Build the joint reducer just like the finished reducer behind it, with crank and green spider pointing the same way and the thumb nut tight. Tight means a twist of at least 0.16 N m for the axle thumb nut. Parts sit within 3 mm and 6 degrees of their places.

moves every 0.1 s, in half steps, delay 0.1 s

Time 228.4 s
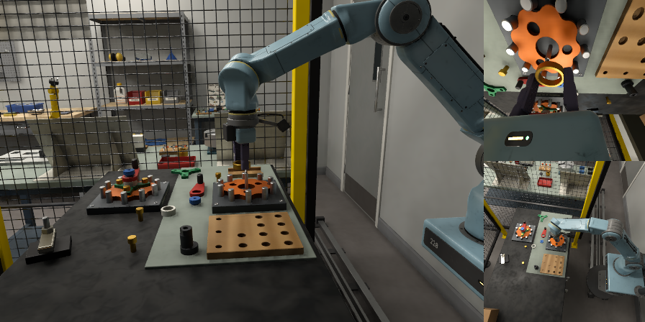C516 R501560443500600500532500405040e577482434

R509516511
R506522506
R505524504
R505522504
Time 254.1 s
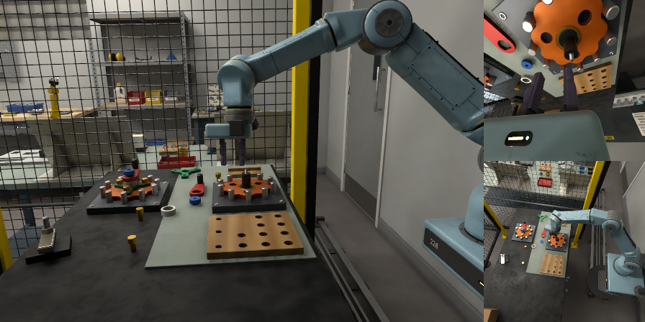C516 R495559447497599484598500479032e574487449

R456508487500530500500
R458508488502530501500
R458510488503532499500
R460512488503532499500
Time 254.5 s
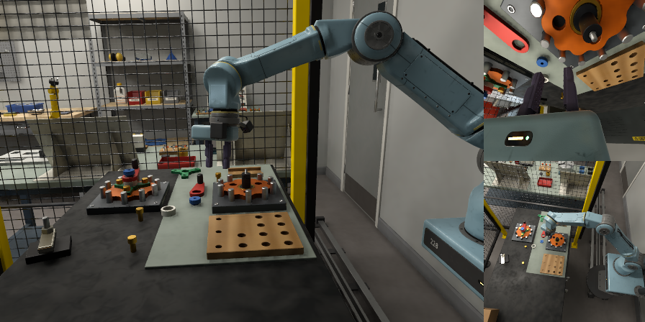C516 R486561444494599486590499456032e567494445

R460516488500530500500
R460516488500530500500
R460518488502530501500
R460516488502530501500
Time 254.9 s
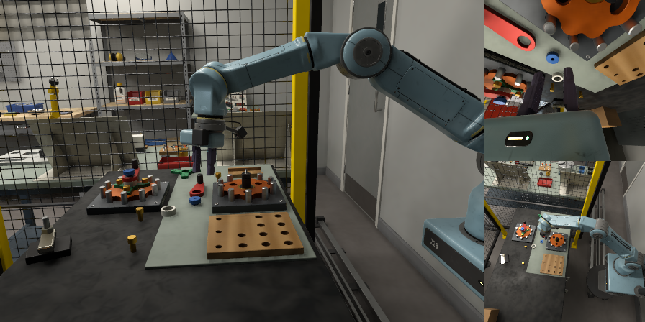C516 R477564442492599488577499437032e561502441

R462514487500528500500
R468516489500526500500
R474514491502520501500
R479508495502516501500
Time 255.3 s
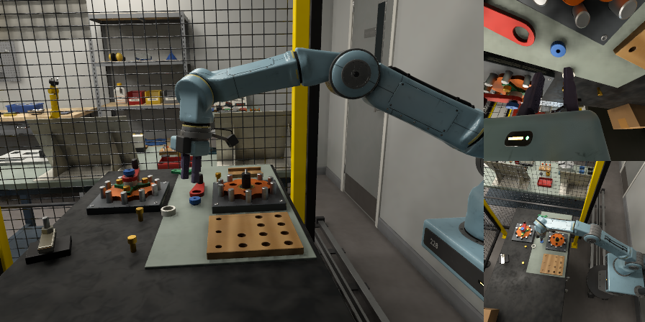C516 R469567439490599491563500422032e555511438

R484506497500510500500
R491506497500506500500
hold
hold
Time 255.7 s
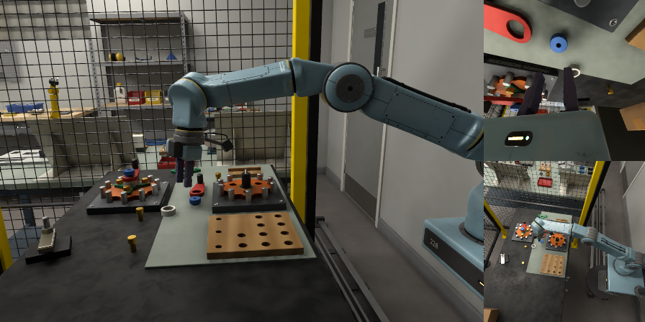C516 R466569439489599492557500418032e554515437

hold
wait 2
B500497500
B500489500
R499500502 B500476500
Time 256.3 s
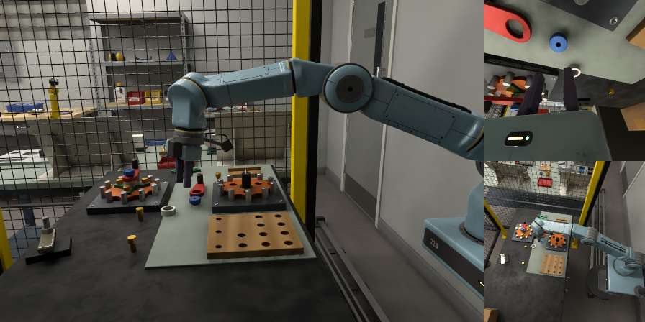C516 R466569439489599492557500418032e553515439

B501464500
B501454500
B500446501
B500441501
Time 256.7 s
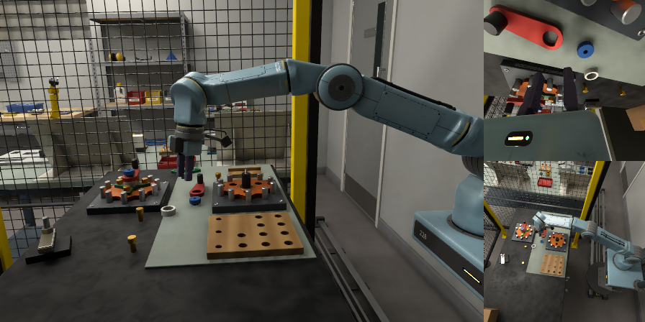C516 R465569456489599492557500418032e552515457

B500438501
B500438500
B500440500
B500445500
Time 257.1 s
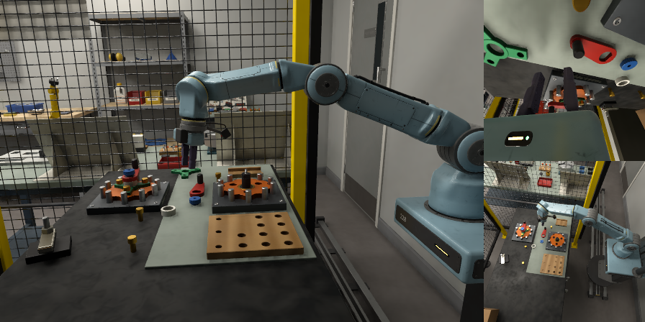C516 R464569482489599492558500418032e551515484

B500453500
B500464500
B500474501
B500486501
